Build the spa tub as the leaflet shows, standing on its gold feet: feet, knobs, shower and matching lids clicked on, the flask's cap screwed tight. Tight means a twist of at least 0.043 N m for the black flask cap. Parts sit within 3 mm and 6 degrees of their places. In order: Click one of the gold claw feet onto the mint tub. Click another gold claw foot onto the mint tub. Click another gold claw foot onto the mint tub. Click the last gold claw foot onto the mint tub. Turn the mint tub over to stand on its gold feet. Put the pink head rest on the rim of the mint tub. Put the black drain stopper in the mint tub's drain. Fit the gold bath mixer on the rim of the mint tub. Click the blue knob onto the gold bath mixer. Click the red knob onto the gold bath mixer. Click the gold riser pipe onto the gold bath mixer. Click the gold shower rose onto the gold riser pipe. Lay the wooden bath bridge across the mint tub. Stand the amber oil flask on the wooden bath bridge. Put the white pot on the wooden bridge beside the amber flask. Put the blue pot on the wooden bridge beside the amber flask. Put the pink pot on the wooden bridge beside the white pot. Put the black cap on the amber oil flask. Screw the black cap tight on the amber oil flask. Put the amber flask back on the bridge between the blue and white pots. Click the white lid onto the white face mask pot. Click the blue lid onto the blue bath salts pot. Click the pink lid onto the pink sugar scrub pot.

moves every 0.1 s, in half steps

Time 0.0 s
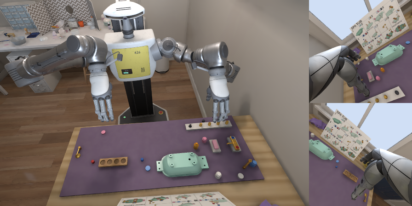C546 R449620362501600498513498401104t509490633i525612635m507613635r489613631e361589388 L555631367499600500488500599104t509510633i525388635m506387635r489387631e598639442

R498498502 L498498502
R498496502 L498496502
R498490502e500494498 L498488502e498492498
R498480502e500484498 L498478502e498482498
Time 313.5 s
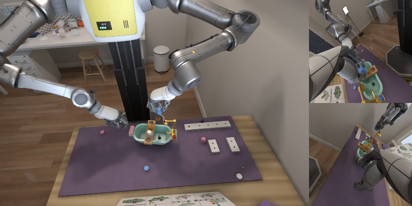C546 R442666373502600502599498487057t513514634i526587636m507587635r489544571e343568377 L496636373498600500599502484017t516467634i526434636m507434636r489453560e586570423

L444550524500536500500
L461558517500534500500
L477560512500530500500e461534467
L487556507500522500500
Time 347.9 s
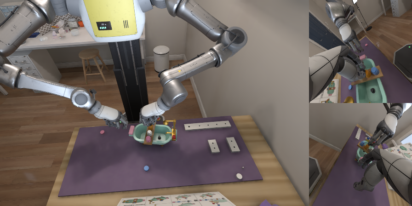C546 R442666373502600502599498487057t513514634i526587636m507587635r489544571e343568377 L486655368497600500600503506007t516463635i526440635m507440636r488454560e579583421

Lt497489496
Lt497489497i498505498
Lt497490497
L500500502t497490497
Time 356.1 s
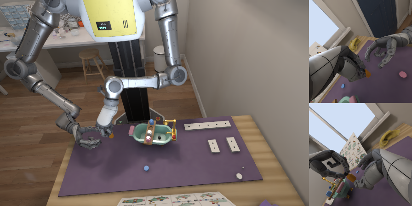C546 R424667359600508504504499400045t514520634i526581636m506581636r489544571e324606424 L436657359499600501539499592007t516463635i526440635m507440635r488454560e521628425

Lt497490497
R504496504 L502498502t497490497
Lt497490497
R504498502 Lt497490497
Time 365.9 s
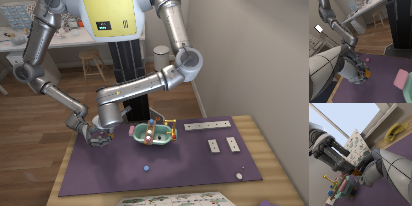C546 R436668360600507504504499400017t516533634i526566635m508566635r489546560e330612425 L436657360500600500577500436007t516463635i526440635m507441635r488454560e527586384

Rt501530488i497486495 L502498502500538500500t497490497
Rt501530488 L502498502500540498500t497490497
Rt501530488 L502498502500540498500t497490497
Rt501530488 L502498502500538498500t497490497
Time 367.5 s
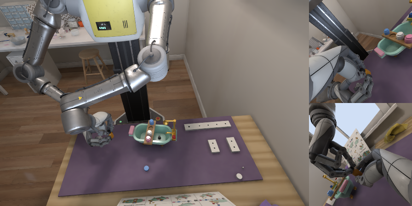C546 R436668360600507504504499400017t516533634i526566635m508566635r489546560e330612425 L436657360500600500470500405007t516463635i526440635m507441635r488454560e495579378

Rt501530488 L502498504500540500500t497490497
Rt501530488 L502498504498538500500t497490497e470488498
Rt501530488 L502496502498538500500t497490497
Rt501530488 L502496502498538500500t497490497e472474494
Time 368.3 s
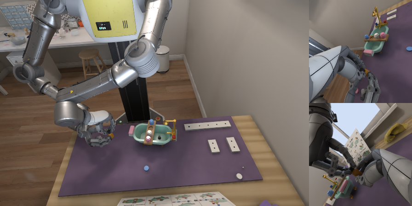C546 R436668360600507504504499400017t516533634i526566635m508566635r489546560e330613425 L436658360501600500427500431007t516463635i526440635m507441635r488454560e486572377

Rt501530488 L502496502498504500500t497490497
Rt501530488 Lt497490497
Rt501530488 Lt497490497
Rt501530488 Lt497490497
Rt501530488 Lt497490497
Rt501530488 L504498502t497490497
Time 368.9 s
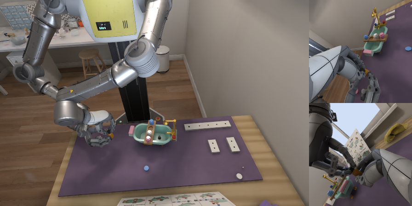C546 R436668360600507504504499400017t516533634i526566635m508566635r489546560e330613425 L436657360501600499427500432007t516463635i526440635m507441635r488454560e486572377

Rt501530488 Lt497490497
Rt500530488 L504496504t497490497
Rt500530489 Lt497490497
Rt500530488i498486495 Lt497490497
R502498502t500530488 Lt497490497
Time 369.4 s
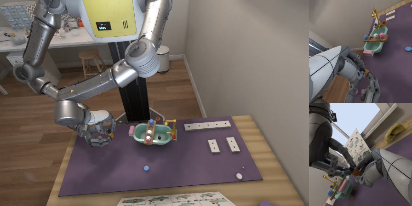C546 R436668360600507504504499400017t516533634i526566635m508566635r489546560e330613425 L436657360501600499427500432007t516463635i526440635m507441635r488454560e486572376

Rt500530488 Lt498495498i500503499m500502499
Rt500530488 Lt500501500i500500501m500501500
Rt500530488 Li500499500m500499500
Rt500530488 Lm500499500
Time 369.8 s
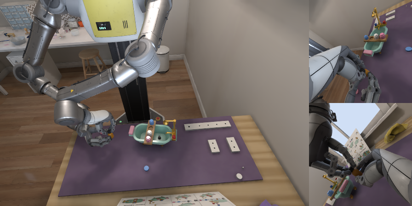C546 R436668360600507504504499400017t516533634i526566635m508566635r489546560e330613425 L436657360501600499427500432009t516465635i526439636m507440635r488454560e486572376

Rt500530488 Lt500500499i500499500m500498500
Rt500530488 Lt500501500i500498500
Rt500530488 Lt499505500i500494500m500494500r500500501
Rt500530488 Lt499508500i499491500m500489500r500502505
Rt500530488 Lt499508500i500489500m500488500r501503507
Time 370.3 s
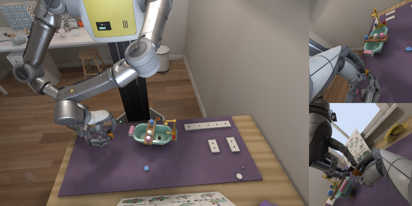C546 R436668360600507504504499400017t516533634i526566635m508566635r489546560e330613425 L436657360501600499427500432024t515471634i526431636m507431635r489455563e486572376

Rt500530488 Lt499504500i500493500r501503507
Rt500530488 Lt500501500r501501506
Rt500530488 Lr500500504
Rt500530488
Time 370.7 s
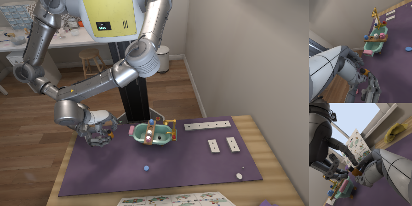C546 R436668360600507504504499400017t516533634i526566635m508566635r489546560e330613425 L436657360501600499427500432031t515473634i526426636m507425636r489457571e487572376

Rt500530488 Lr500500501
Rt500530488 Lr500500501
Rt500530488
Rt500530488 L502498502500484500500
Rt500530488 L502498502500458500500
Rt500530488 L504500500500432502500
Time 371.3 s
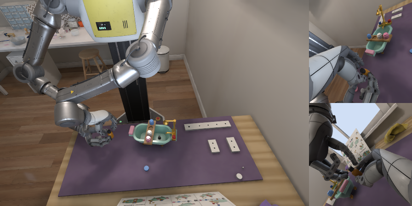C546 R436668360600507504504499400017t516533634i526566635m508566635r489546560e330613425 L436657360501600499433500426031t515473634i526426636m507425636r489457571e488573376

Rt500530488 L504500502500412502500e546514500
Rt500530488 L504498502500402502500
Rt500530488 L504498502500398502500
Rt500530488 L504498502500398502500e590516503
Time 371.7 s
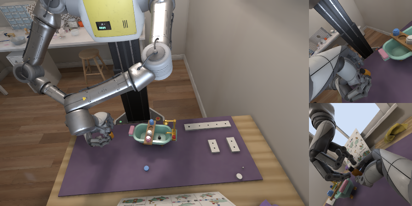C546 R436668360600507504504499400017t516533634i526566635m508566635r489546560e330612425 L436657360502600499503499400031t515473634i526426636m507425636r489457571e502576376

Rt500530488 L502498502500398502500
Rt500530488 L502498504500396502500e603514516
Rt500530488 L502498504500398504500
Rt500530488 L504498502500398504500
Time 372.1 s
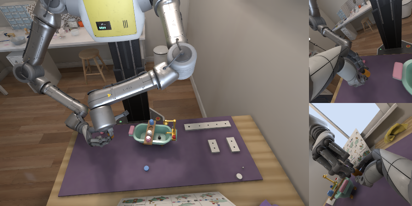C546 R436668360600507504504499400017t516533634i526566635m508566635r489546560e330612425 L436657360503600500571498430031t515473634i526426636m507425636r489457571e523579379

Rt500530488 L504500502500398502500
Rt500530488 L504500504498398502500
Rt500530488 L500498506498402504500
Rt500530488 L497496508498402506500
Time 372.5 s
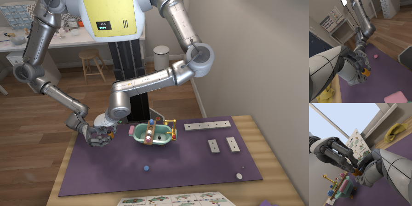C546 R436668360600507504504499400017t516533634i526566635m508566635r489546560e330612425 L437658359503600501599497489031t515473634i526426636m507425636r489457571e539584388

Rt500530488 L499498508496400504500e518628598
Rt500530488m498485493 L500498504496398502500
Rt500530488 L500498502496396502500
Rt500530488 L500500502496404500500
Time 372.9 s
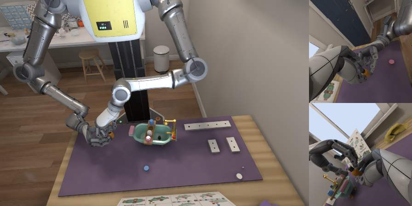C546 R436668360600507504504499400017t516533634i526566635m507566635r489546560e330612425 L436657359499600502575499566031t515473634i526426636m507425636r489457571e538610408

Rt500530488 L500500504496418498500
Rt500530488 L500500502496440498500
Rt500530488 L500500500496470498500
Rt500530488
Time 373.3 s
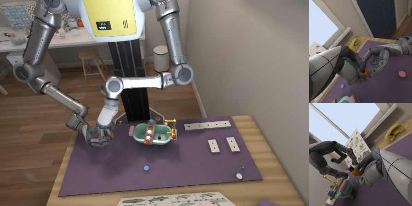C546 R436668360600507504504499400017t516533634i526566635m506566635r489546560e330612425 L436657359499600501539499592031t515473634i526426636m507425636r489457571e527622418

Rt500530488 L502500500
Rt500530488
Rt500530488
Rt500530488
Rt500530488 Lt501496500i500504500m499504500
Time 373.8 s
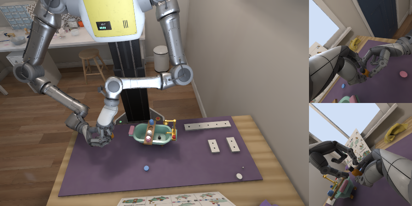C546 R436668360600507504504499400017t516533634i526566635m506566635r489546560e330612425 L437658359500600500539500592031t515473634i526426636m507425636r489457571e527622417

Rt500530488 Lt501494500i500506500m499506500
Rt499530488 Li500506500
Rt499530488 Lt501495500i500506500m500506500
Rt499530488 Lt501495500i500506500m500505500
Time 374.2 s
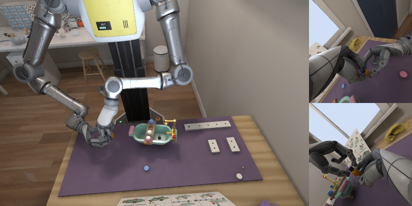C546 R436668360600507504504499400017t516533634i526566635m506566635r489546560e330612425 L436658359500600500539500592020t516468634i526432636m506431636r489457571e527622417

Rt499530488 Li500506500m500506500
Rt499530488 Lt501495500i500506500m500506500
Rt499530488 Lt500500499i500506500m500506500
Rt499530488 L502498502i499502499m500506499
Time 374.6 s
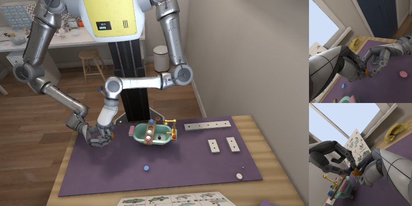C546 R436668360600507504504499400017t516533634i526566635m506566635r489546560e330612425 L436658359500600500539500592010t516464635i527439637m506439636r489457571e527622417

Rt499530488 Li499501499m500506500
Rt499530488 Lt501494499i499504499m500501499
Rt499530488 Lt501489498i499507498m500501498r500500497
Rt499530488 Lt501489498m500501498
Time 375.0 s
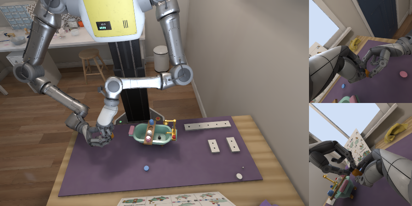C546 R436668360600507504504499400017t516533634i526566635m506566635r489546560e330612425 L436658359500600500539500592008t516464634i526439636m507441635r489457571e527622417

Rt499530488 L502498502500504500500t501490498m500503499r500500497
Rt499530488 L502498502500512500500t501491498i498507498m500503499r500500497
Rt499530488 L502498502500522502500t501492498r500500497
Rt498530488 L502498502500532502500t501491498r500500497
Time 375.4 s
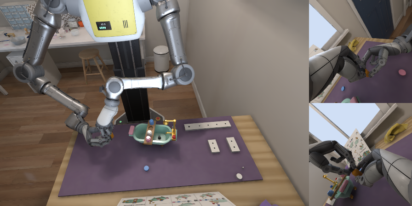C546 R436668360600507504504499400017t516533634i526566635m506566635r489546560e330612425 L436658359500600500547500588007t516463634i526439636m507441635r489457566e529620416

Rt498530488 L502498502500538500500t500491497r500499497e535464467
Rt498530488 L502498502500540500500t501490497i498508497r500499497
Rt498530488 L500496502500540502500t501489497i498509497m500503498r500499497
Rt498530488 L500496502502538502500t501488497m500504498
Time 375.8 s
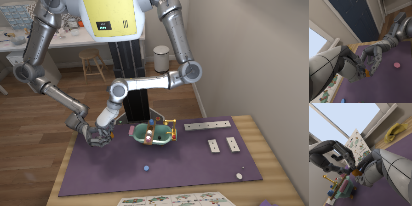C546 R436668360600507504504499400017t516533634i526566635m506566635r489546560e330612425 L436658359500600500570500571007t516463634i526439636m507441635r489456563e536613410

Rt498530488 L502498502502538500500t501488496r500499498
Rt498530488 L502498502500540500500t500492497i498507497m500502499
Rt498530488 L502498502500540502500t500491497i498508497r500498499
Rt498530488 L500498502502538502500t500490497m500503499
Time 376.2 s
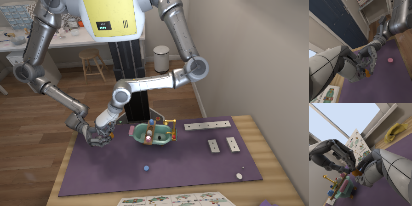C546 R436668360600507504504499400017t516533634i526566635m506566635r489546560e330612425 L436658359500600500588500548007t516464634i526440636m507441635r489454561e541604402

Rt498530488 L500496502502538500500t501488497
Rt498530488 L500496502500540500500t500489497
Rt498530488 L500498502500540502500t500491498i498507498m499502499
Rt498530488 L500496502502538502500t500491498
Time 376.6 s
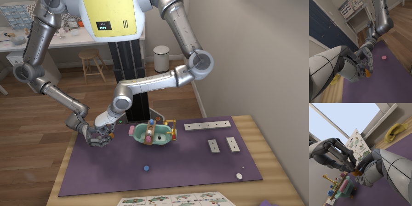C546 R436668360600507504504499400017t516533634i526566635m506566635r489546560e330612425 L436658359500600500598500520007t516464634i526440636m507442635r489453560e542593394

Rt498530488 L502496504502538500500t500491498
Rt498529488m500486493 L502498504502538500500t500490497m500502499
Rt497530488 L500498502500540500500t500491497
Rt497530488 L500498502500540500500t500491497
